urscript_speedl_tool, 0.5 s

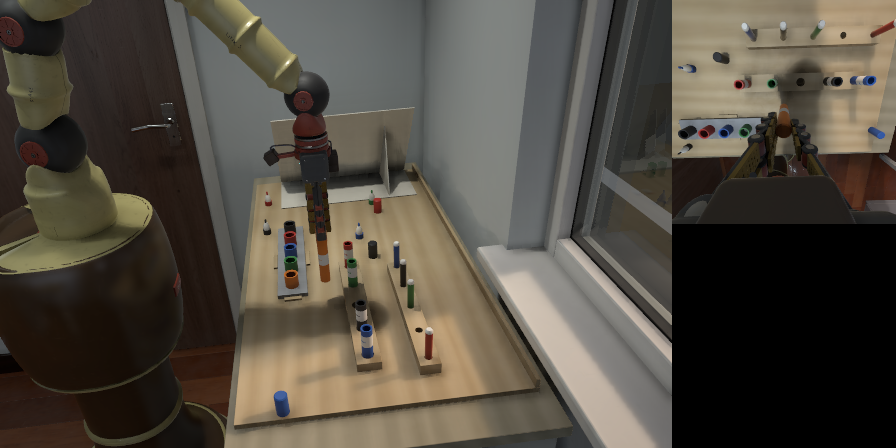R -69 527 913, 1 100 0, 11 0 -99, 21. Base. Camera 732, -3 49 87, 100 7 0

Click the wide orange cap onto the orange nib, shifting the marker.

speedl(in_tool([-0.115, -0.094, 0.002, 0.00, 0.00, 0.00]), a=5)
rq_move(232)
set_base([0.000, 0.000, 0.000])
